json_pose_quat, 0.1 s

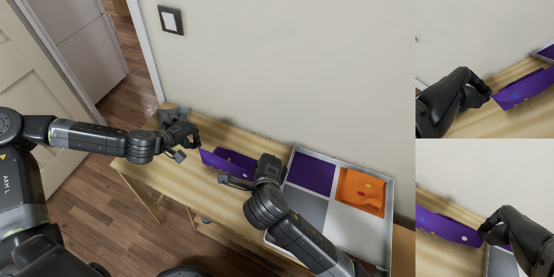R 519 -79 999, 28 21 -94, 96 -2 28, 0, tips 14 40 125, 23 48 125, 7 51 126, -10 43 56, -22 42 51. L 522 137 999, 27 -21 -94, -96 2 -28, 0, tips 12 -40 125, 24 -48 125, 6 -48 125, -10 -43 56, -22 -42 51. Base. Camera 182 -123 1613, 50 31 -81, 47 -88 -5
{"right": {"position": [0.519, -0.079, 0.999], "rotation": [0.027, 0.692, 0.700, 0.175], "gripper": 0.000, "thumb": [0.014, 0.040, 0.125], "index": [0.023, 0.048, 0.125], "middle": [0.007, 0.051, 0.126], "ring": [-0.010, 0.043, 0.056], "little": [-0.022, 0.042, 0.051]}, "left": {"position": [0.522, 0.137, 0.999], "rotation": [0.025, -0.680, 0.712, -0.173], "gripper": 0.000, "thumb": [0.012, -0.040, 0.125], "index": [0.024, -0.048, 0.125], "middle": [0.006, -0.048, 0.125], "ring": [-0.010, -0.043, 0.056], "little": [-0.022, -0.042, 0.051]}, "base": [0.000, 0.000, 0.000]}

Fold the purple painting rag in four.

{"right": {"position": [0.493, -0.080, 0.982], "rotation": [0.021, 0.690, 0.704, 0.167], "thumb": [0.016, 0.054, 0.121], "index": [0.022, 0.044, 0.123], "middle": [0.006, 0.045, 0.123], "little": [-0.021, 0.041, 0.052]}, "left": {"position": [0.497, 0.137, 0.982], "rotation": [0.021, -0.680, 0.713, -0.169], "thumb": [0.016, -0.054, 0.120], "index": [0.022, -0.042, 0.123], "middle": [0.006, -0.044, 0.123], "little": [-0.021, -0.041, 0.052]}}
